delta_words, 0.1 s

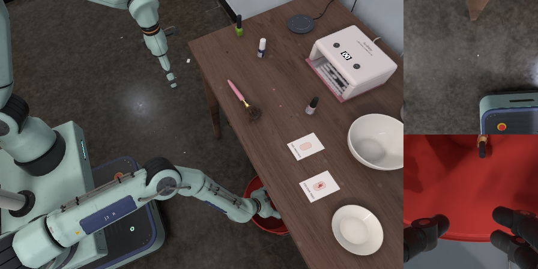R 199 1146 221, 63 73 27, -38 0 92, 50, tips 0 -37 177, 15 35 178, -15 35 178. L -228 722 648, 0 100 0, 38 0 -92, 152, tips 0 92 177, 15 -91 178, -15 -91 178. Camera 1431, -11 89 44, 99 12 0

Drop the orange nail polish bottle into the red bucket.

R left 2 up 2 near 1 open 4t500497500i500503500m500503500
